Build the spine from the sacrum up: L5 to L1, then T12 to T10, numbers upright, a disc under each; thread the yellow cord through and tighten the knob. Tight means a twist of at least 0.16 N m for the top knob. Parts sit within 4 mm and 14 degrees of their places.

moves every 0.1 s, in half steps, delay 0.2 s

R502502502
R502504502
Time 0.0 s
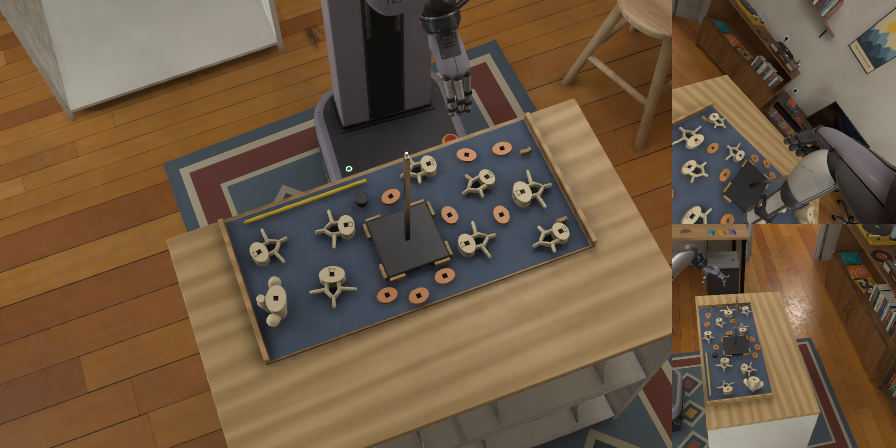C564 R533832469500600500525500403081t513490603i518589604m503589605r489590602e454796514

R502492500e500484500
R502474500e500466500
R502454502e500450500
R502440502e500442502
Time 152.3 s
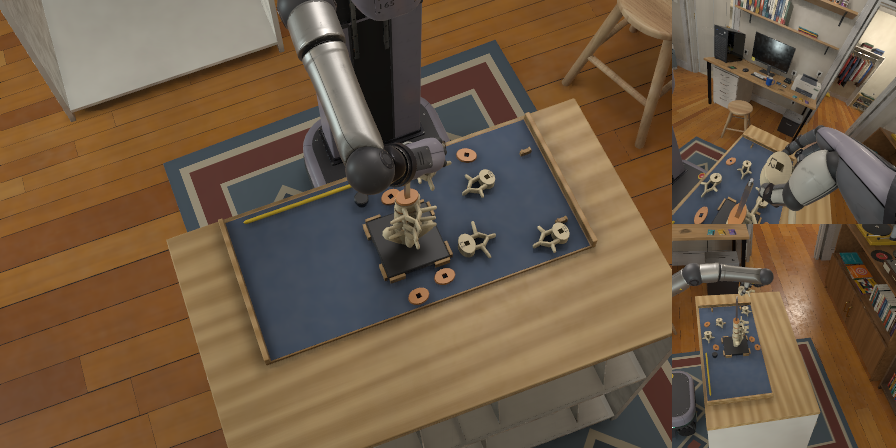C564 R515823431490589545598500521026t512514604i512565605m506538552r491537547e474781474

hold
R500506504
hold
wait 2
R498502506498500500500
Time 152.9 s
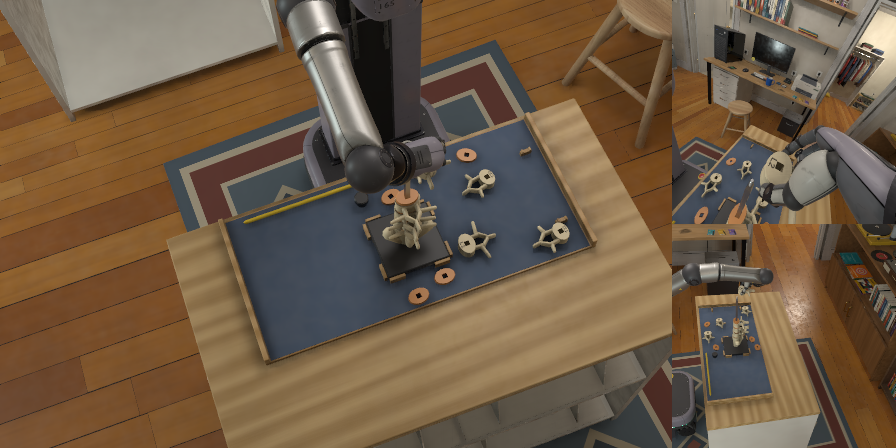C564 R515823431490589544598500521026t512514604i512565605m506538552r491537547e474781474

R496504510
R492508514496500500500
R492506514
R491512516496500500500
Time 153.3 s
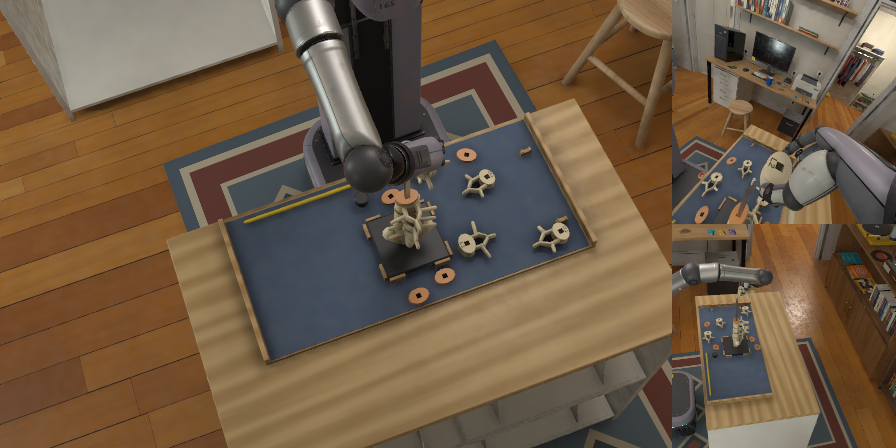C564 R514824432491589544598500521026t512514604i512565605m506538552r491537547e474781474

R492512514496500500500
R492510514496500500500
R490506514496500500500
R489504516496500500500
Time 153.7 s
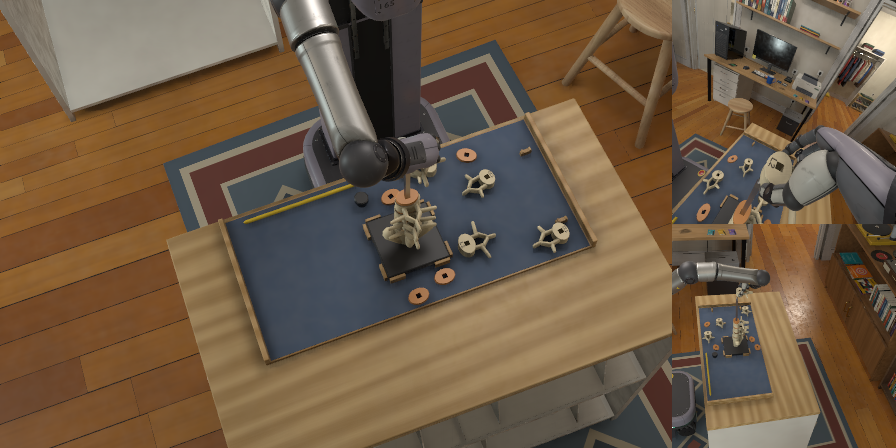C564 R513825434491590542598500521026t512514604i512565605m506538552r491537547e472778477

R489506516496500500500
R492506514494500500500
R494508512
R498512508
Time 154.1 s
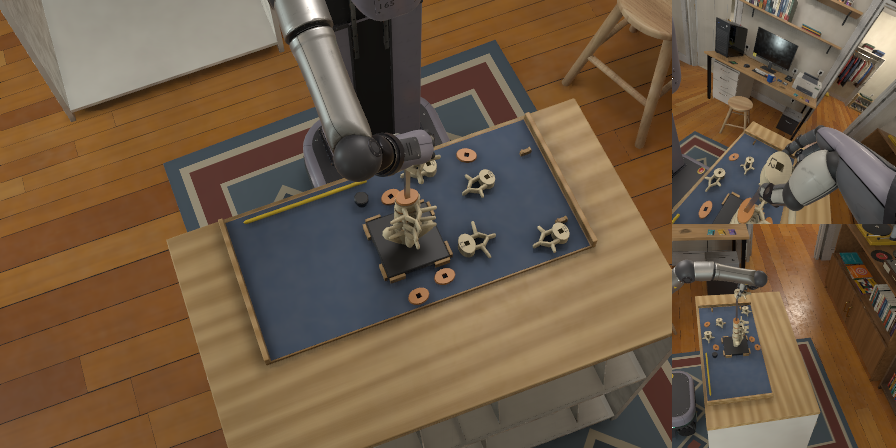C564 R511826435491591540598500521026t512514604i512565605m506538552r491537547e470776479

R502514506
R502516502
R504518502
R502516502
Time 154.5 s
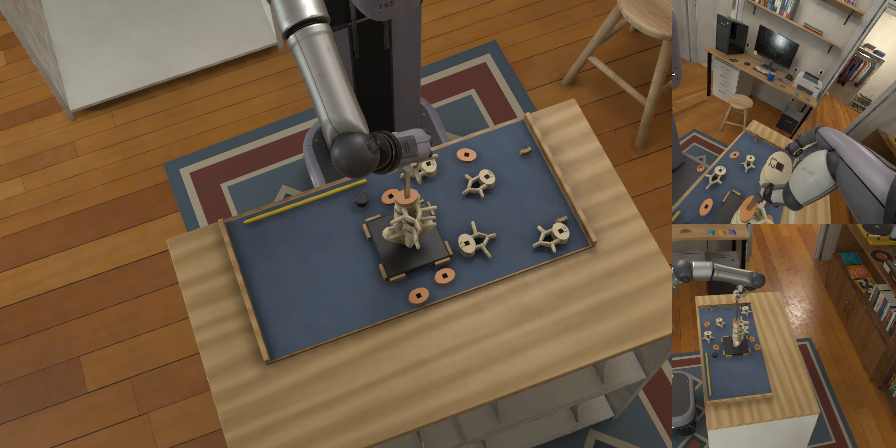C564 R510828436491592539598501521026t512514604i512565605m506538552r491537547e469774480

hold
hold
hold
hold
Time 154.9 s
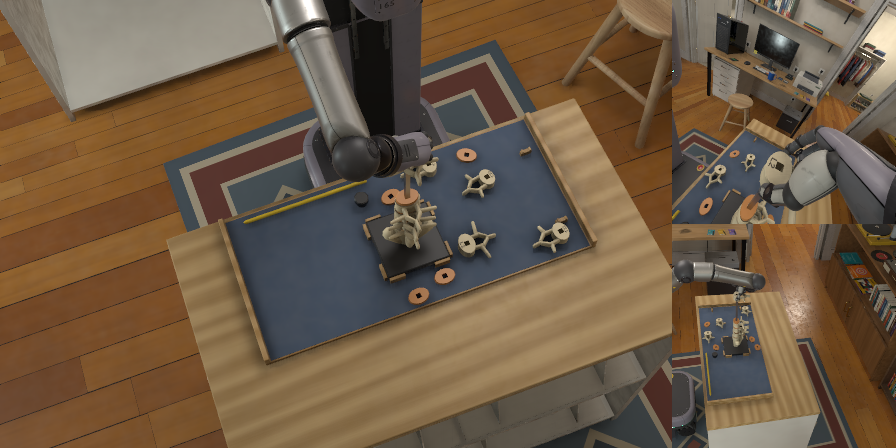C564 R510830436491592539598501521026t512514604i512565605m506538552r491537547e469775479

R502510502
R502520502
R502536502
R500550502
R500570504
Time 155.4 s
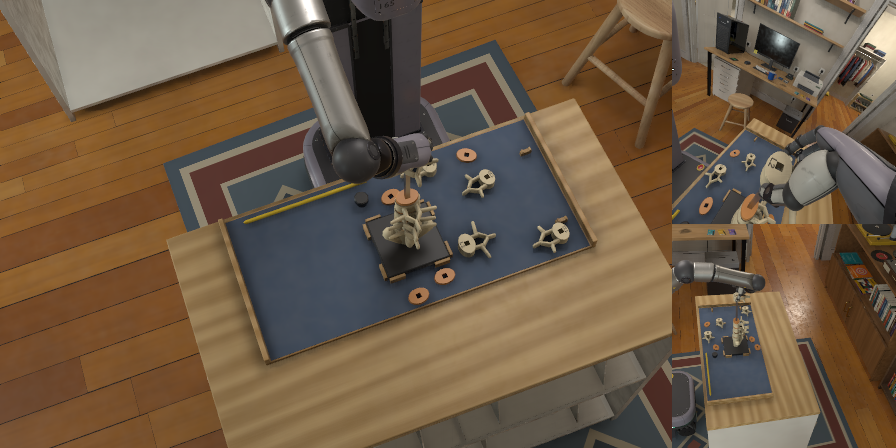C564 R510831436491592539598501521026t512514604i512565605m506538552r491537547e469775479

R500590504
R500612502
R500626502e509542464
R500618500t503520496e511542466
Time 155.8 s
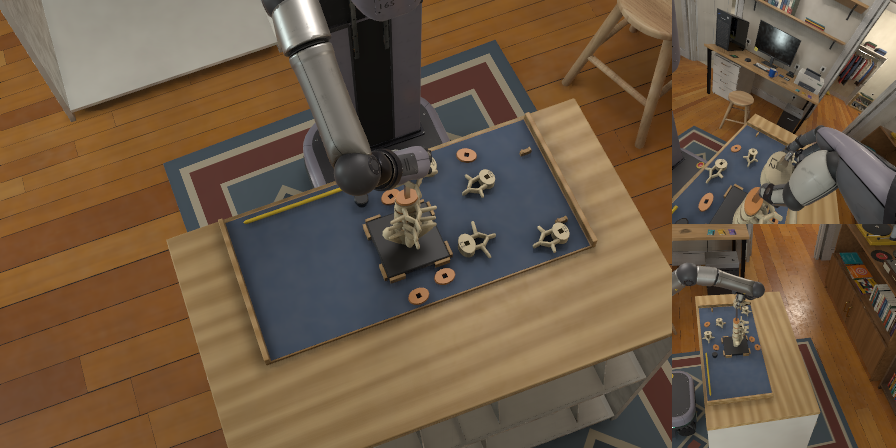C564 R510843436491592539598501521025t511514604i512565605m506538552r491537547e468777477

R500600502
R500576502
R500554504
R502538504
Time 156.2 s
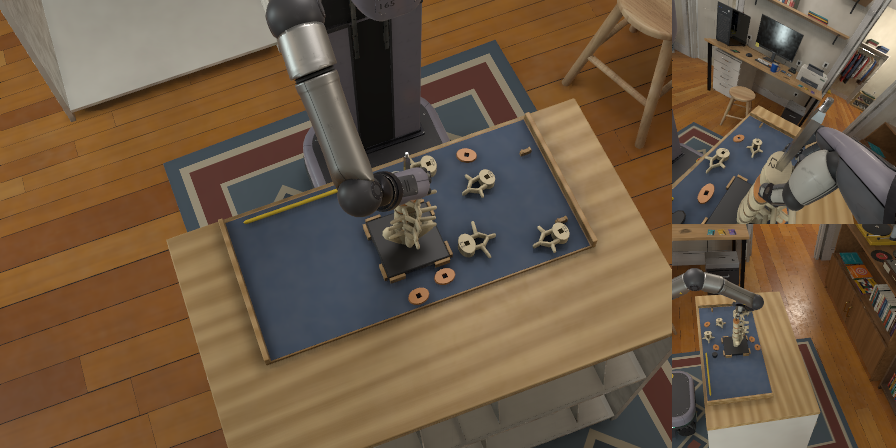C564 R510859436491592539598501521026t512514604i512565605m506538552r491537547e470784472

R502528502
hold
hold
hold
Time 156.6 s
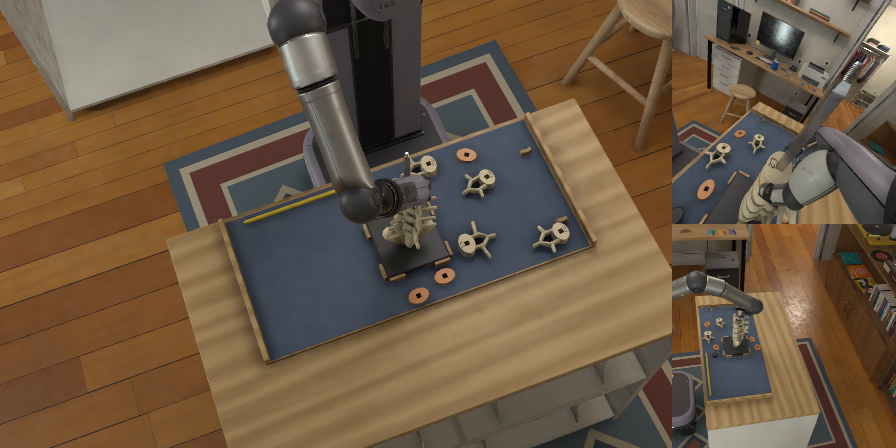C564 R510865436491592539598501521026t512514604i512565605m506538552r491537547e470787470

hold
hold
hold
R500510504
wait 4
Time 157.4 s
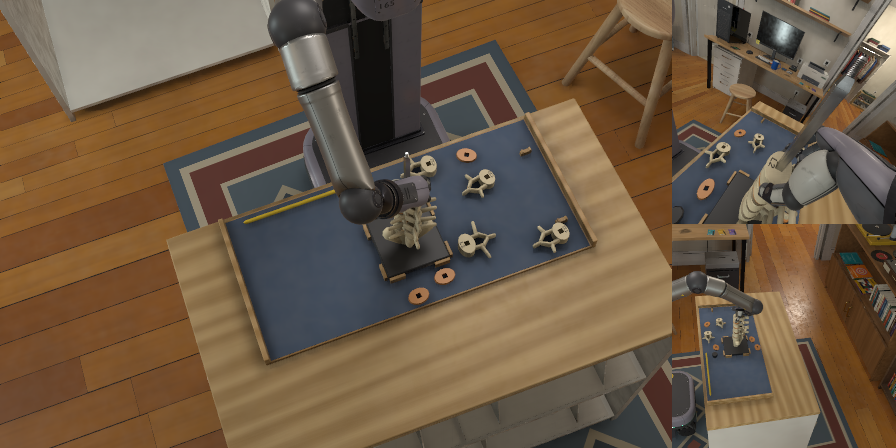C564 R510865436491592539598501521026t512514604i512565605m506538552r491537547e470787469

Rt501511499i502489499
Rt500499500i500499500
Rt500499500i500502500
Rt500498500i499503500
Rt500497500i500503500
Rt500493500i500506500m500499502r500499502
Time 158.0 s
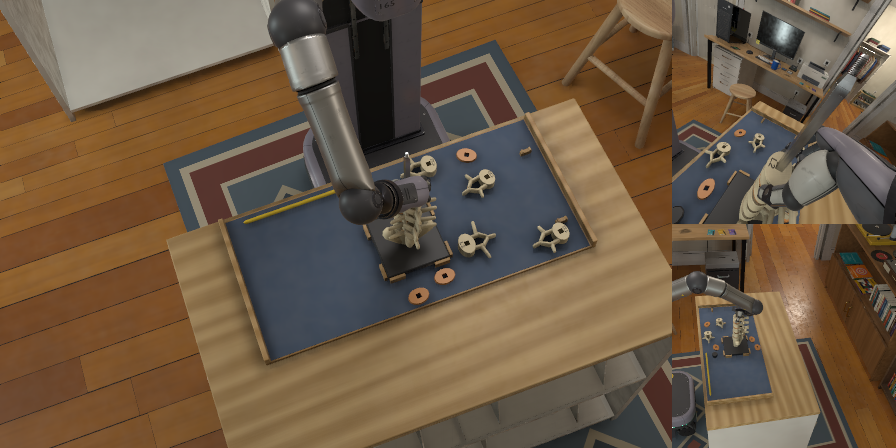C564 R510866436491592539598501521029t512512605i512567605m506538552r491537547e470787469

Rt501495500i501504500m500500505r500499504
Rm500500505r500499504
Rm500500505r500499505
Rm500499504r500499504
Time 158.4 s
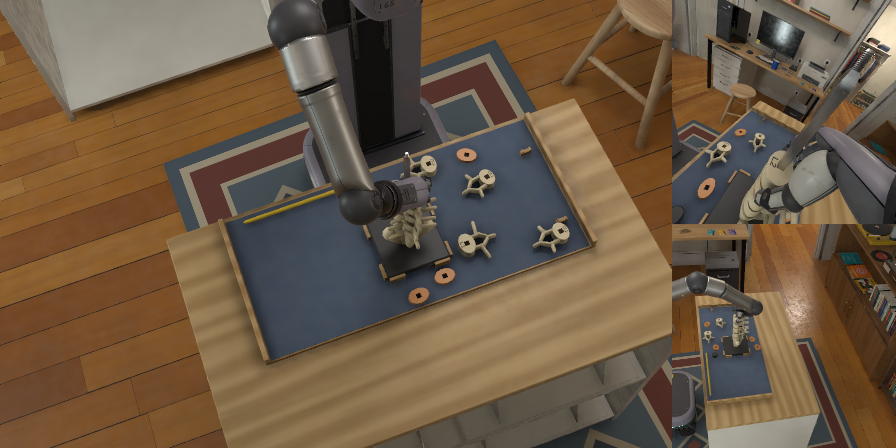C564 R510866436491592539598501521036t512506605i512572605m506538556r491536549e470788469

R502494498m500499504r500499504
R504482490
R509470470
R514464440
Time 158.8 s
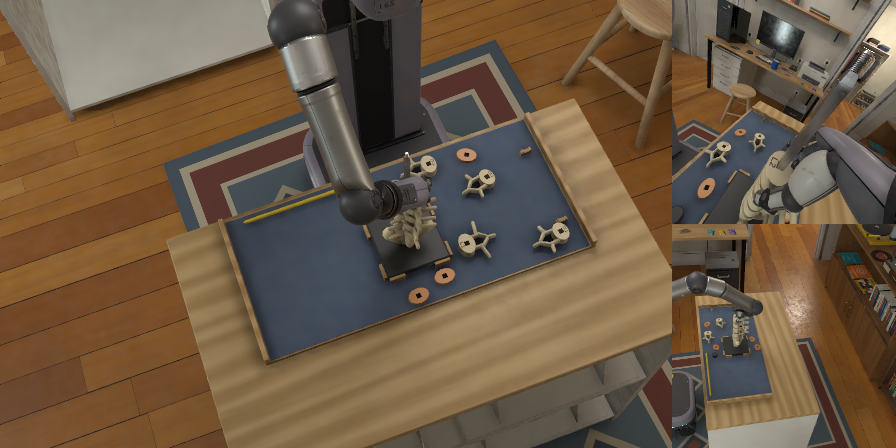C564 R510866436491592539598501521036t513506605i513573605m506537561r491534554e470788469

R519482409496504494500
R522516385490514486500m500500501
R516558386481526473500
R503592404473538465500
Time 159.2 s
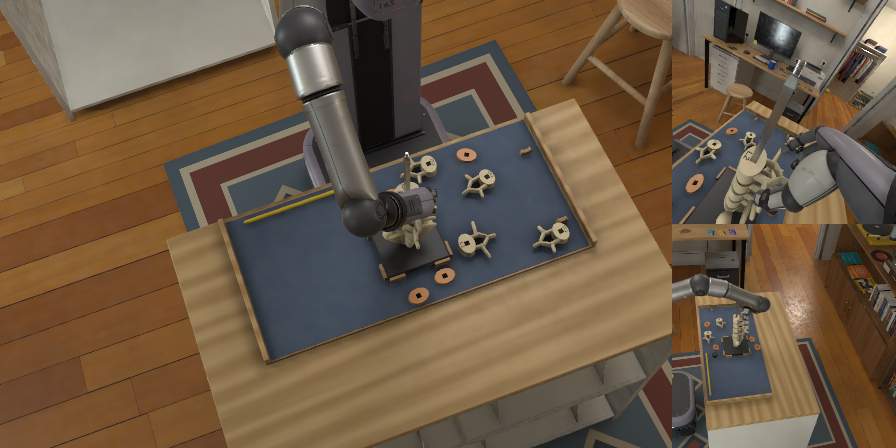C564 R512861426493592538598500520036t513506605i513573605m506537562r491534555e472792467

R490622432465546461500
R481636461459550459500e414534493
R477636483457550463500
R468636499459546471500
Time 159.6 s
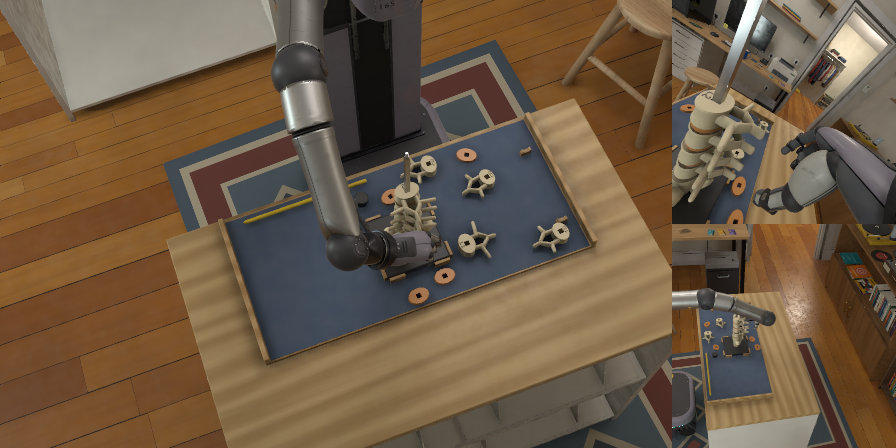C564 R514875410516596524598483502036t513506605i513573605m506537563r491534555e469806461

R466626503467536479500
R470610505476524487500
R480584503486514494500
R492558504
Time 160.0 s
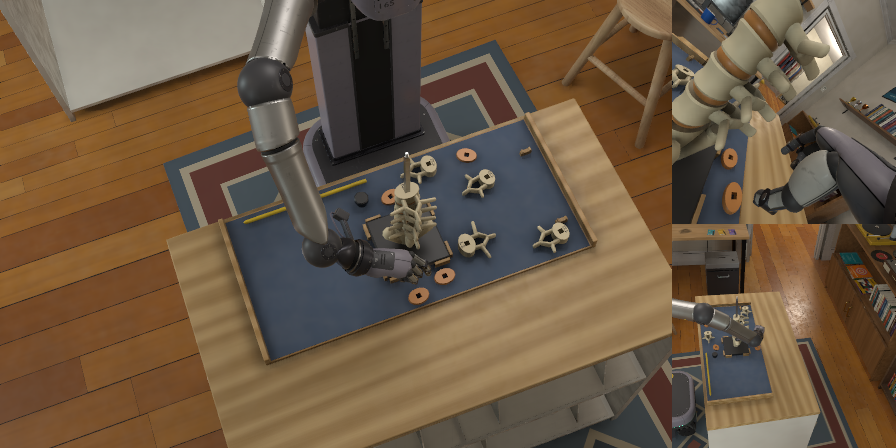C564 R510896408535594499593465485036t513506605i513573605m506537563r491534555e454814460

R500536504
R504518504498502500500
hold
hold
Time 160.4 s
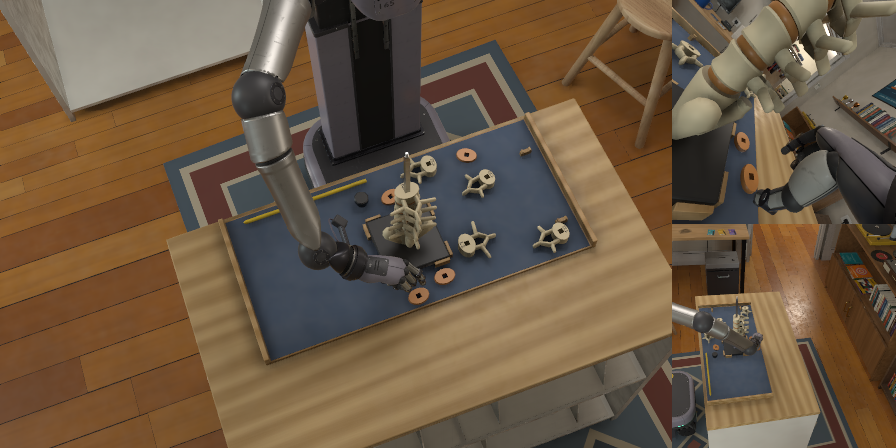C564 R508905408537593493591463483036t513506605i513573605m506537563r491534555e450822460

R500502502
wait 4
R502498502
R502496502
hold
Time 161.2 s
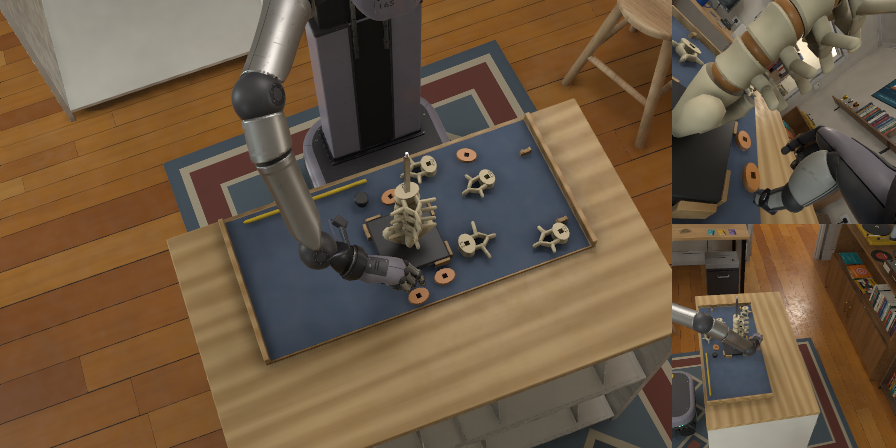C564 R508906408537593493591463483036t513506605i513573605m506537563r491534555e450823460

hold
hold
hold
Rt505503501i500503500m499500501
Rt528518498i502516497m499501515r500499507
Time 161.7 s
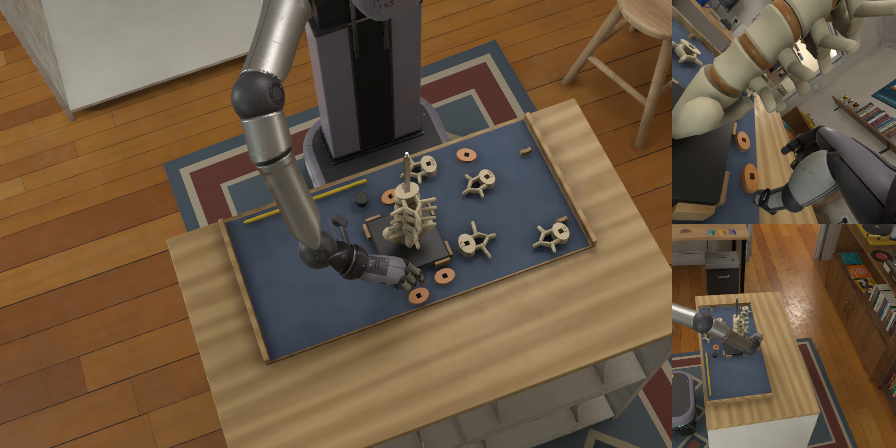C564 R508905408537593493591463483036t513506605i513573605m506537563r491534555e450822460

Rt544539487i505532489m498528540r499507529
Rt541556472i507539481m498573534r496543545
Rt513563461i508531481m499588507r494579526
Rt490549467i506516488m500567484r495580498
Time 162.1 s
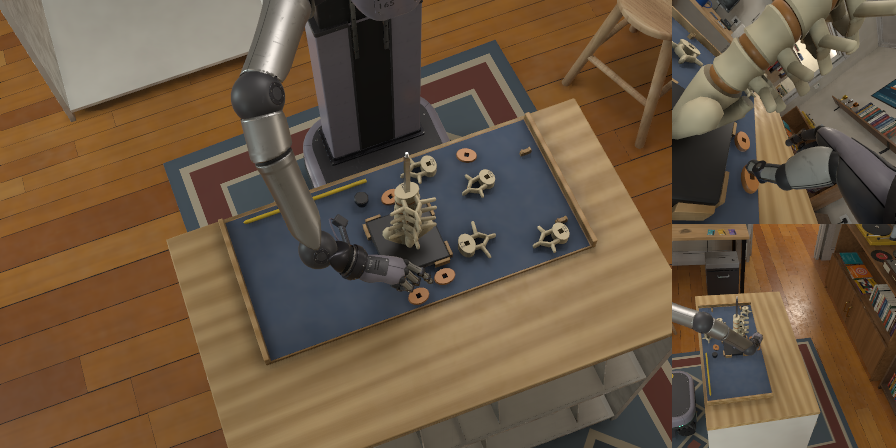C564 R508905408537593493591463483030t548529600i515595600m504547592r491534574e450822460

Rt487526482i503506495m501522488r499542488
Rt492508496i499497503m500503498
Rt498493506i494478516m500481511r500492505
Rt493481511i492451523m500439510r501461512
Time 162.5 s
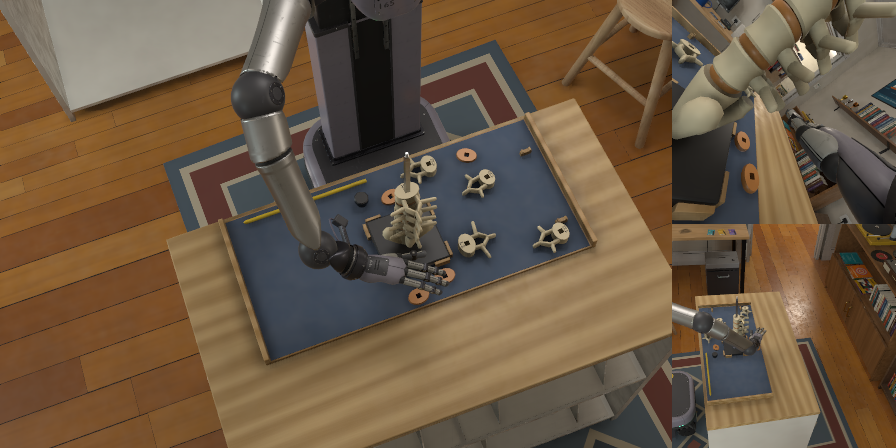C564 R508905408537593493591463483024t551585563i522618584m503624591r486614589e450822460

Rt483470509i494433516m501418481r504429492
Rt472464500i498446506m502436464r506431463
Rt474464497m501471462r505459458
Rt476463496i501487498m501494482
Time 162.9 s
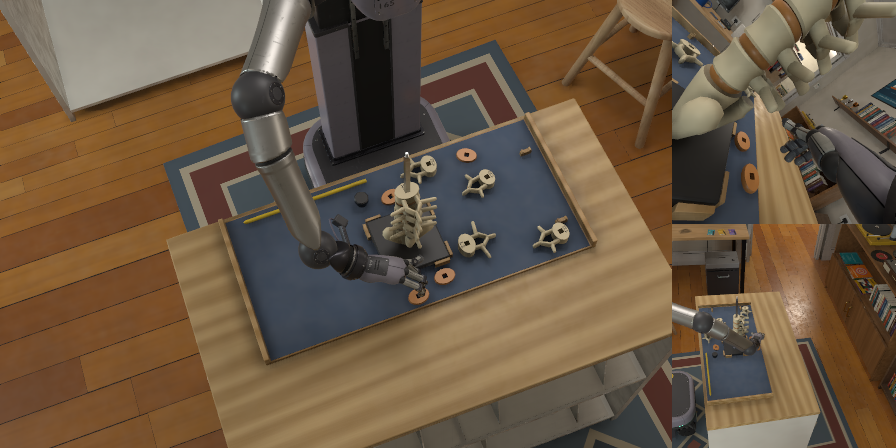C564 R508905408537593493591463483000t545576572i513564608m504550592r488557595e450822460

Rt478465494
Rt477464493m500500498r500500495
R508514498t477464493m500500498
R520534495t479466494
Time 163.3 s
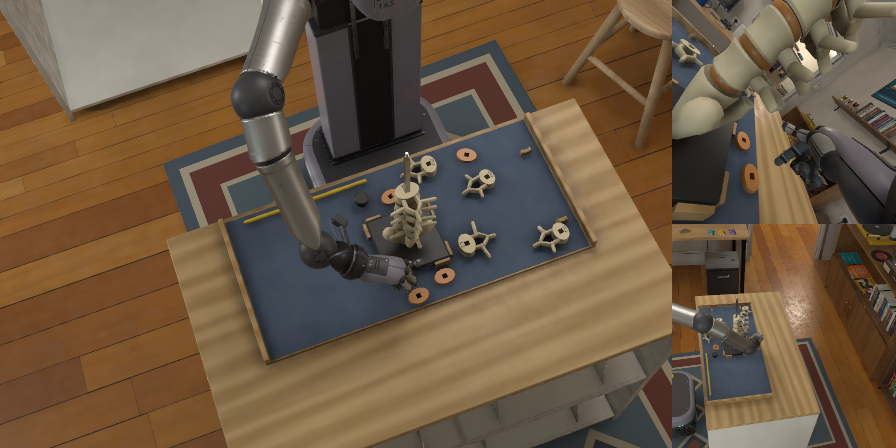C564 R508905408537593493591463483000t541574576i512553608m505537564r492533559e450822460

R528550493t478464492
R530558493500502498500t486465488
R522556495t491472494i500497499
R514548498t493487497i500499500
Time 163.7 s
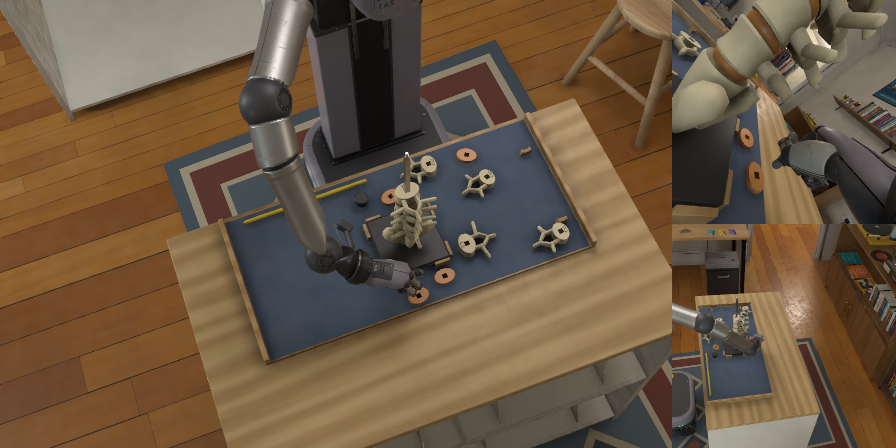C564 R511910407537593493591463483000t527556572i514545606m505537562r492533555e452826460

R506536500t493490499i500503501
R502524500t494492499i499505502
R498514500500500502500t494493498i499505502
R496510500502502504500i499507503
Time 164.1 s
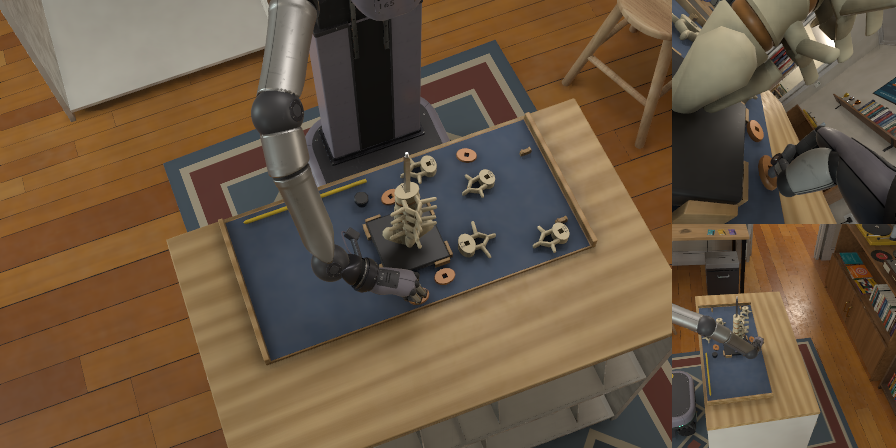C564 R513917406538592493591462482000t525546571i516531601m505537562r492533555e456834459

R488510500504504506500i498509504
R478510499508508510500i498510504
R462510499512514514500i498511504
R448510498515520521500i498510504
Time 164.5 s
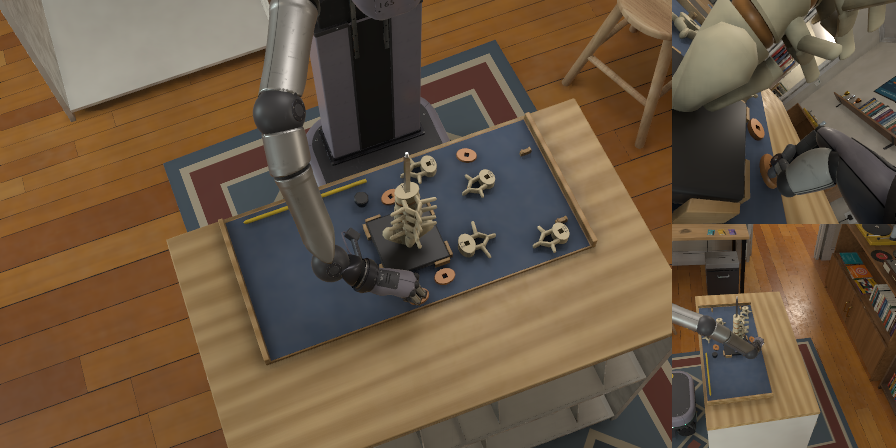C564 R513917406536593494591463480000t525546571i516532601m505537562r492533555e457834459

R436510498519524525500i498511504
R430504500521526527500i499507503
R428498500523528527500i499506503
R426502500523528529500i499505502
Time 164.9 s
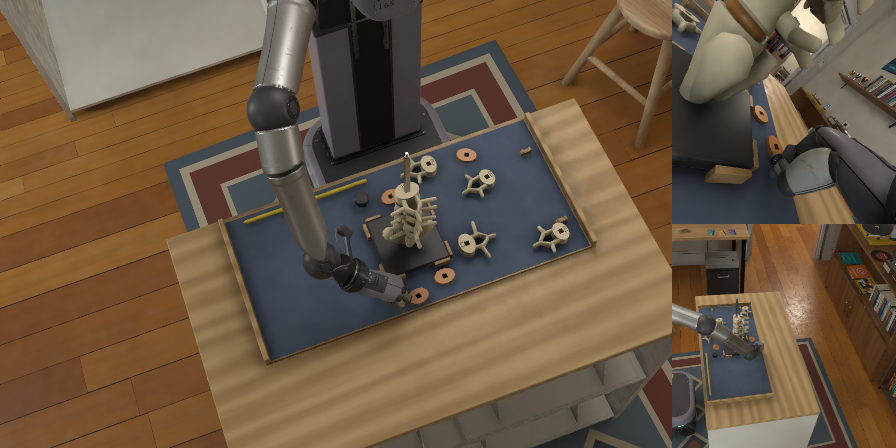C564 R504919406526597499592475468000t525545571i516532601m505537562r492533555e455830459

R434502500521526527500
R448500498517520521500
R466498501514514514500
R482498501508508508500i499507503e516482499
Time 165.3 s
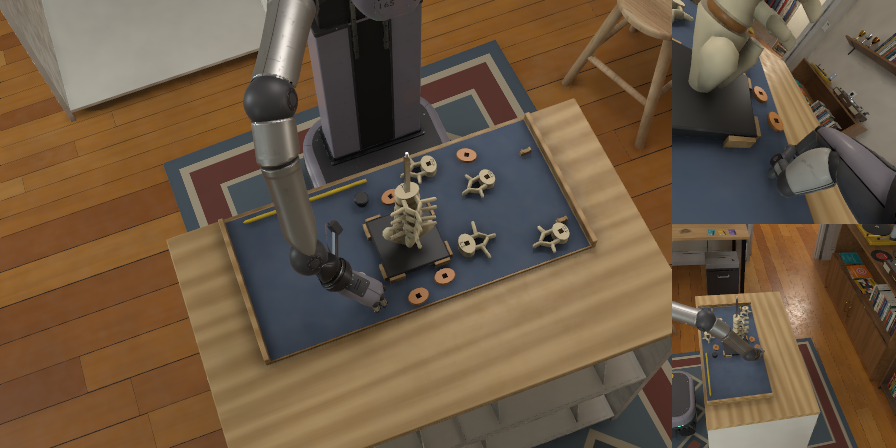C564 R492919406512599508588493453000t525545571i516530600m505537562r492533555e455824459

hold
hold
Ri499507504
hold
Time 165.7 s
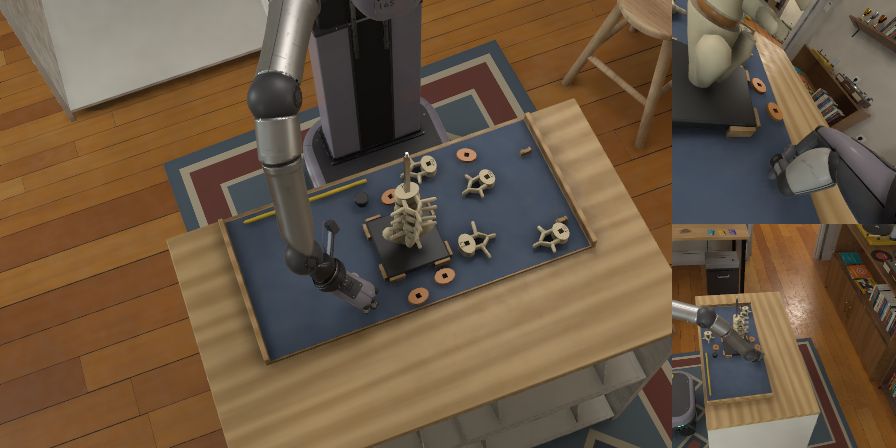C564 R489919406508599512586500449000t525545571i517529600m505537562r492533555e457821459

Ri499507503
R504484502t494494499i499506503
R506460504500504500500t494495498i499507503
R508434510504518496500t494495499
R507416520512538490500
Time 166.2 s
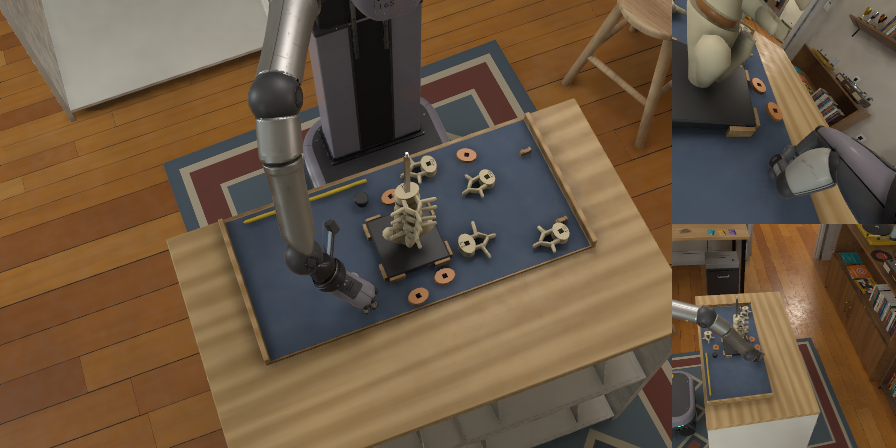C564 R489918406507599512586500449000t526544570i516530600m505537562r492533555e457821459

R511408528517558485500t494495498i498508504
R513410534521570481500t494495499
R515414538521578477500
R513416540519580475500t494495498i498508504
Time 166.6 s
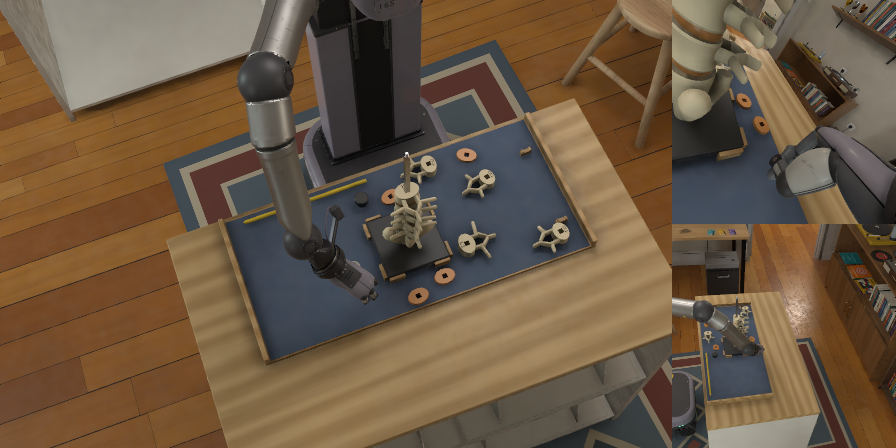C564 R490906408513598515576499435000t525544570i517528599m505537562r492533555e453809462

R495440532515578472500t494495499
R470478513513570474500
R444524490509554480500t494495498
R431562468t494495499
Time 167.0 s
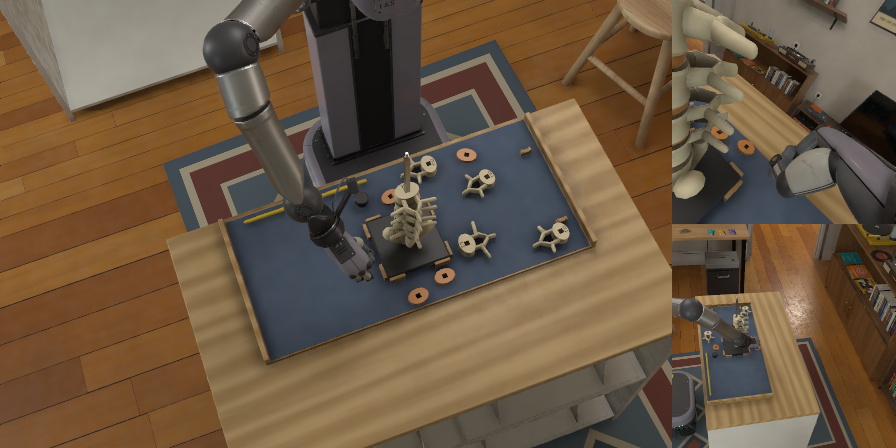C564 R492893413533593514541499409000t525544570i516530601m505537562r492533555e439799470

R439580462502516494500
R461582469t494495498
R481568481t494495499
R494548490
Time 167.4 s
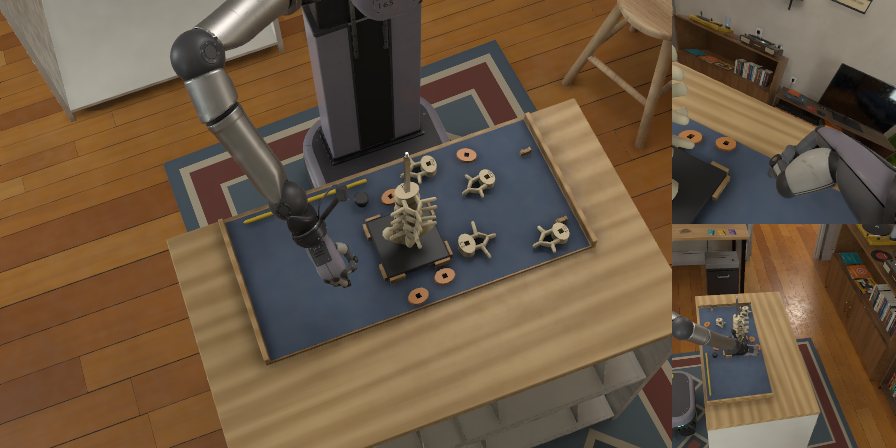C564 R483899410544589509519500402000t525544570i516530601m505537562r492533555e427811473

R500528496t494495498
Rt494495499
hold
Rt494495498
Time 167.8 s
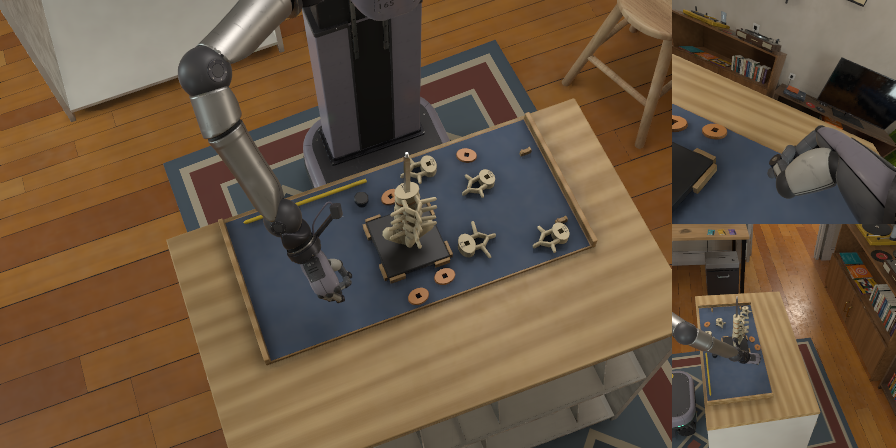C564 R481908407544589509518500402000t525544570i516530601m505537562r492533555e428818471

Rt494495499
hold
Rt494495498
R508496502496494502500t494495499
R520488505492484506500
R536484507486470510500t494495498
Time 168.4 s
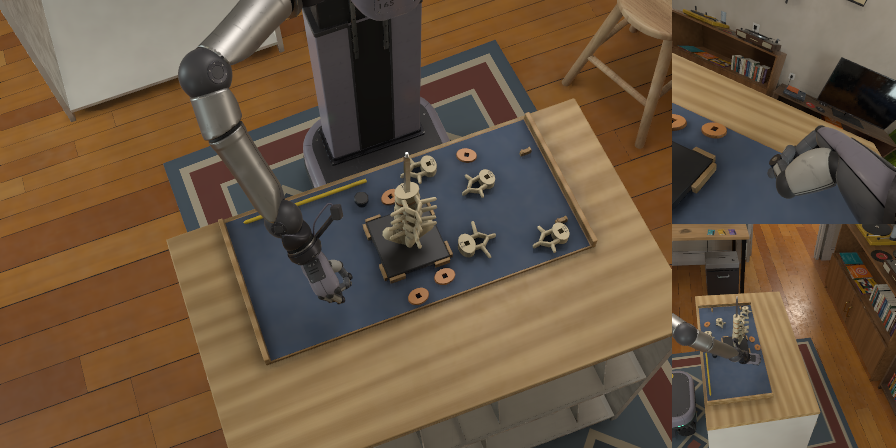C564 R481908407544589508518500402000t525544570i516530601m505537562r492533555e428819471

R552488510480456513500t494495499
R560496512473444515500e533488481
R564500512468436513500t494495498e535496479
R564506508464432511500t494495499
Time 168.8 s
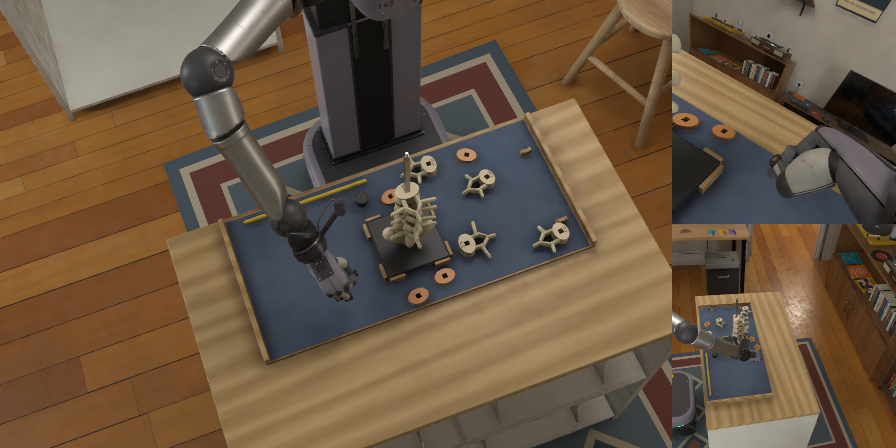C564 R485906408540592508531495405000t525544570i516530601m505537562r492533555e429817470

R562510506462430507500
R562512502462430505500t494495498
R562510500462428501500t494495499
R560504498464432497500
